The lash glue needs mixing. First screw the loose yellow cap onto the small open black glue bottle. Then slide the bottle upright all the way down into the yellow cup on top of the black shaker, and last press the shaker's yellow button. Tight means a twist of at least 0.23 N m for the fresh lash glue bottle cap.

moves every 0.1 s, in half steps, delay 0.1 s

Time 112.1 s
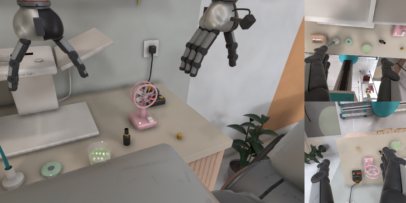C529 R540541381499600501411499455126t500425645i523574647m500574647r477574647e593491316 L443548363499600497589502546126t500576645i523426647m500426647r477426647e392509299

hold
B500497503
B500490510
B500480521
B500469531
B499460540
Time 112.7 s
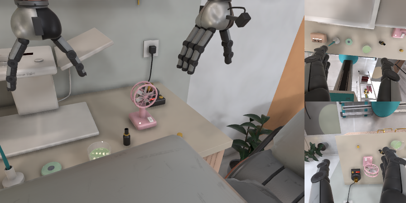C529 R538540387499600501413500450126t500425645i523574647m500574647r477574647e595491326 L441547364499600497586502551126t500576645i523426647m500426647r477426647e395509297

B497452547
B495445554
B493440559
B489437562
B486436564
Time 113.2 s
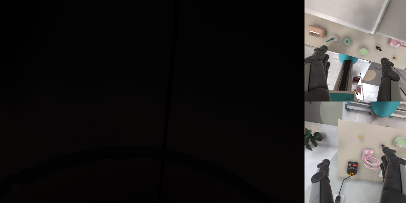C529 R532541409499600501426500433126t500425645i523574647m500574647r477574647e600491361 L443548366500600497574502568126t500576645i523426647m500426647r477426647e411509291

B483437564
B480440562
B479445558
B478451553
B480458547
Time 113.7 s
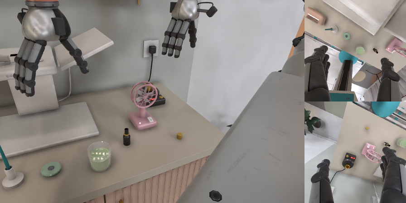C529 R525541425498600500443499418126t500425645i523574647m500574647r477574647e602491393 L448548362500600497556502583126t500576645i523426647m500426647r477426647e434509281

B482466540
B485475531
B489483520
B494492510
hold
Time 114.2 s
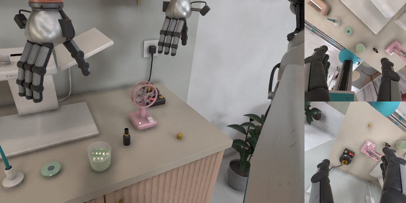C529 R521541428498600500452499412126t500425645i523574647m500574647r477574647e601491405 L451548359501600497547502588126t500576645i523426647m500426647r477426647e444509277

hold
hold
hold
hold
hold
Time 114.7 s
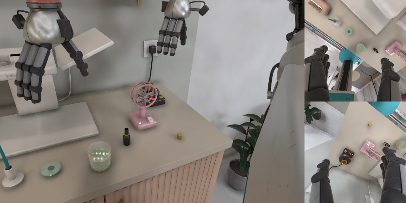C529 R520541428498600500452499412126t500425645i523574647m500574647r477574647e601491405 L450548358501600497547502588126t500576645i523426647m500426647r477426647e445509276

Ri500506498r500506498
Ri500516492r500516492
Ri500516491r500516491
Ri500523485r500523485
Ri500516489r500516489
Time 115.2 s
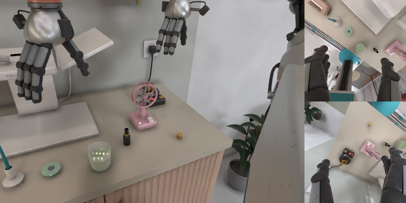C529 R520541428498600500452499412126t500425645i523591638m500574647r477591638e601491405 L450548358501600497547502588126t500576645i523426647m500426647r477426647e445509276

Ri500511491r500512491
Rr500504496
hold
Ri500504496
Ri500504496 Li500495498r500495498
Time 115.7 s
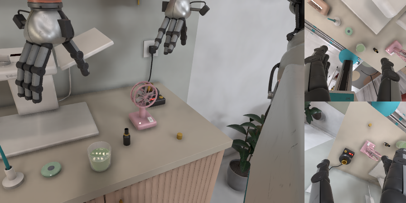C529 R520541428498600500452499412126t500424645i523598633m500574647r477602629e601491405 L450548358501600497547502588126t500576645i523426647m500426647r477426647e445509276

Ri500504496 Li500485492r500485492
Li500483491r500483491
Li500477486r500477486
hold
Ri500504496 Li500489491r500489491
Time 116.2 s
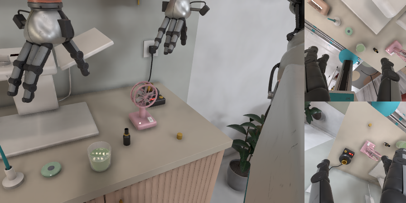C529 R520541428498600500452499412126t500424645i523598633m500574647r477602629e601491405 L450548358501600497547502588126t500576645i523405635m500426647r477405635e445509276

Li500495496r500495496
hold
R498502499500498500500t500503500m500497500 L501500498502502501500t500496500m500503500
R491506492500494500500t500509500m500491500 L505502496506506502500t500491500m500509500
R481510478500488500500t500512500m500488500 L514506493514514504500t500488500m500512500
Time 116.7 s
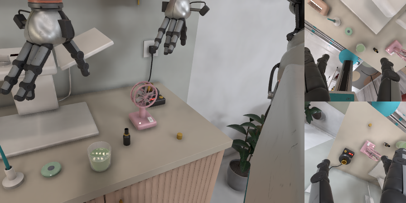C529 R520541428498600500453499412126t500426645i523598633m500572647r477602629e601491405 L451548358500600498548502588126t500574645i523397629m500428647r477397629e445509276

R469514459500476500500t500511500m500489500 L529514485525526509500t500489500m500511500
R461520442500466500500t500509499m500490499 L545518479535536513500t500491500m500511500
R454524427500460500500t500507499m500489499 L557522475541542517500t500493500m500511500
R448528421500458500500t500506500m500489500 L564524475546548518500t500494500m500511500
R446534422499456502500t500506500m500488499 L567524477546550518500t500494499m500511499
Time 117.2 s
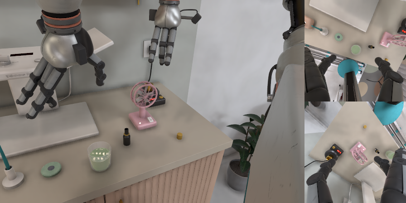C529 R508547411499600500484500401093t500441645i523598633m500552646r477603629e591487405 L464553353491594533577485562093t500559646i523397629m500448647r477397629e431511257

R445540426499456502500t500507500m500487494 L566526479546550518500t500493499m500511496
R447548428499456502500t500508500m500488490e438496508 L565528477548550517500t500493499m500512491
R447558430497456501500t500509500m500487486 L565532477548550517500t500492500m500513486
R448566437497458501500t500509498m500489489 L561536480546548518500t500491498m500512487
R450572449499458502500t500509495m500489494 L554540483546548518500t500491495m500504493
